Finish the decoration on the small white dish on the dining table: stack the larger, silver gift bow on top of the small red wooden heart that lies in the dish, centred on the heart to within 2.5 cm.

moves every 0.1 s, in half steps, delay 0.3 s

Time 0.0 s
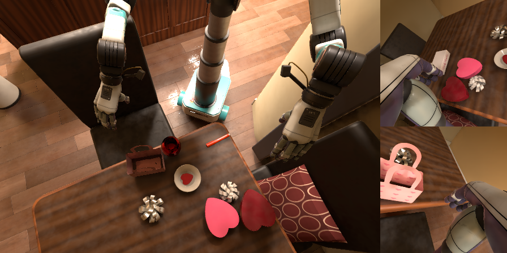C568 R441664324500600500466500406093t515490622i521603619m504605623r487605619l472601598e439631428 L566632294499600499534501594093t515510622i521397619m504395623r487394619l472398598e616626374

hold
Lt500502500i500498499m500499500
Lt500509498i500490495m500494497r500497499l500499500
Lt498518493i500480488m500485491r500491495l499494496
Lt500522487i500476482m500479485r500480487l499489492
Lt502518486i500484486m500480485r500480485l498483485
Lt500510489m500490490r500485488l498485484
Lt500504494i500497496m500494493r500494494
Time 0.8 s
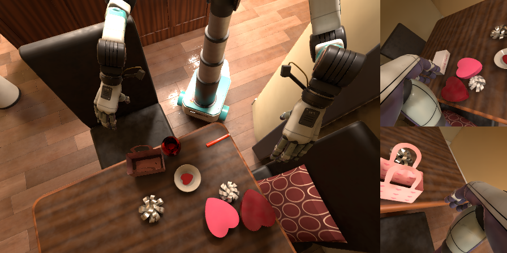C568 R441664324500600500466500406093t515490622i521603619m504605623r487605619l472601598e439631428 L566632294499600499534501594093t514523618i521382612m504385617r487389617l471395596e616626374

Lm500497497r500495495
Li500500499m500498499r500498497l499498497
R502490499498500501500 L493502499r500498498l499498497
R507476495496500502500 L483504496502500504500l500499499
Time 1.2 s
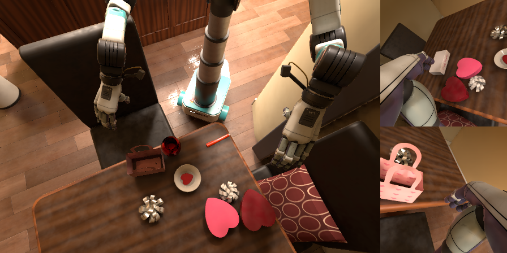C568 R441664324500600500466500406093t515490622i521603619m504605623r487605619l472601598e439631428 L566632294499600499534501594093t515537605i521370600m504370604r487371603l469378580e616626374

R509462490492498501500 L473506492501500506500m500501501
R511452486490498502500 L465508489501500506500r500501501
R513444484491498504500 L459512487501500506500t500499501
R515436480488498503500 L453514488501500508500t500495504i500502502m500502501r500502502l500501502
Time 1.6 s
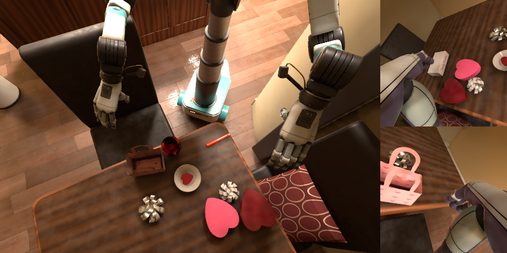C568 R442661323499600498466498406093t515490622i521603619m504605623r487605619l472601598e439630428 L564633293497600500534501594093t515537605i521370600m504368604r487368600l468377577e615627373

R519430479488498503500 L448514486502500510500t500499500i500500501m500501500
R519424479486496504500 L443516485500500511500t500495504i500502502m500503502r500503502l501502502
R521420478485496505500 L438518483500500511500t500499500m500501501
R521414478485498505500 L434520483501502513500t500497502i500502501r500503502l501502502
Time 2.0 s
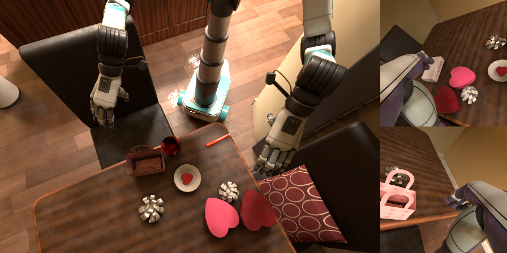C568 R445648319497599489468489406093t515490622i521603619m504605623r487605619l472601598e439629425 L554636290492600501534502594093t515535607i521371600m504370605r487369602l469377579e609628371

R522410475483496505500 L430520480501502513500t500492505i500505503m500502501
R525406472483496505500 L431518478501500513500t500499500i500501500m500500501l500499500
R527404471482496504500 L429520478501500513500t500495504i500502502m500502502r500501502l500501502
R527404471482496504500 L428522479502500514500t500502499i500499500m500500501r500500501l499498498
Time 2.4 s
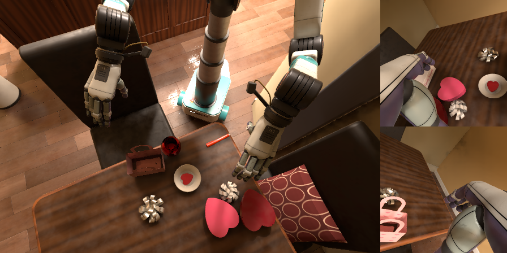C568 R450630314494597478471477407093t515490622i521603619m504605623r487605619l472601598e439626420 L539640286483599503535504594093t515532608i521373602m504371606r487372604l469380581e599630369

R525404472481496506500e502466460 L428522479502500514500t500500499i500502503m500504503r500502502l500501501
R526404474481496506500 L428520479501500513500t500497501i500500501m500502501r500503502l501503503
R522404475483498505500 L430520480501500513500t500490506i500503502m500503502r500503502
R522408475483498505500 L431520482501500513500t500500501i500502502m500502502r500502502l501501501e464484487
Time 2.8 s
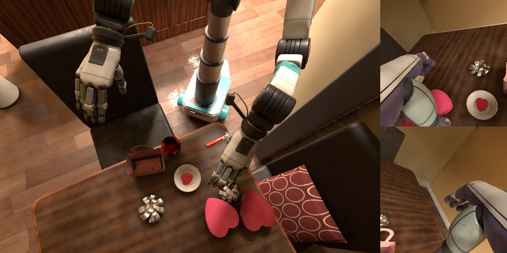C568 R455608307491593464475463410093t515490622i521603619m504605623r487605619l472601598e441620411 L523645281473596505535505594093t515529611i521375603m504373607r487373605l469379581e587629366

R524412474483496505500 L433520481501500513500t500499501m501500500r500502502l501502502e473480483
R525418476485496505500 L437518481501500513500t500495503i500504502m500501500r500502502l501502503e476476480
R519424479486496504500 L443518485500500511500t500502500i500502501m500501501l499498498e475478483
R518430481486498502500 L450516485500500511500t500500501i500502501m500500501r500502501l500499500
